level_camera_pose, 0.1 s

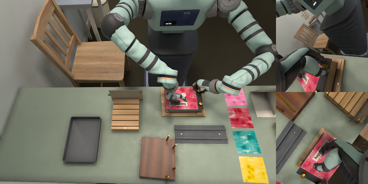R 171 790 341, 80 57 -19, -55 82 13, 36, tips 12 15 104, 20 63 105, 5 64 106. L 272 810 407, -1 100 0, 80 0 -61, 15, tips 13 -26 105, 20 -53 105, 6 -53 106. Base. Camera 883, -5 89 45, 100 5 0
R543698335580557481445582513036t500500500i500500500m500500500 L568702352499600500580500439015t500500500i500500500m500500500 B500500500

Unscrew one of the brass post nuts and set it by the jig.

R543699335580556481445583513041m500513501 L568702352500600500585500447000t500495500i500505500
